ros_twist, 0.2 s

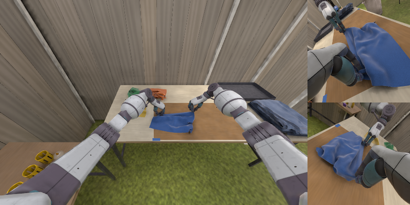R 762 -357 874, 0 3 -100, 3 100 3, 0, tips 17 45 153, 26 61 154, 6 61 155. L 765 -52 823, 0 0 -100, 0 100 0, 2, tips 21 -45 152, 29 -75 155, 7 -61 152. Base. Head 0 42. Camera 118 0 1551, 74 0 -67, 0 -100 0

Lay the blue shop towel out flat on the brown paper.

right_twist: {linear: {x: 0.000, y: 0.006, z: 0.003}, angular: {x: 0.00, y: 0.00, z: 0.00}}
right_gripper: {position: 0.000}
right_thumb: {thumb_x: 0.000, thumb_y: 0.000, thumb_z: 0.000}
right_index: {index_x: 0.000, index_y: 0.000, index_z: 0.000}
right_middle: {middle_x: 0.000, middle_y: 0.000, middle_z: 0.000}
left_twist: {linear: {x: 0.000, y: -0.003, z: 0.050}, angular: {x: 0.00, y: 0.00, z: 0.00}}
left_gripper: {position: 0.001}
left_thumb: {thumb_x: 0.000, thumb_y: 0.000, thumb_z: 0.000}
left_index: {index_x: 0.000, index_y: 0.000, index_z: 0.000}
left_middle: {middle_x: 0.000, middle_y: 0.000, middle_z: 0.000}
cmd_vel: {linear: {x: 0.000, y: 0.000}, angular: {z: 0.00}}
head: {pan: 0.00, tilt: 0.00}
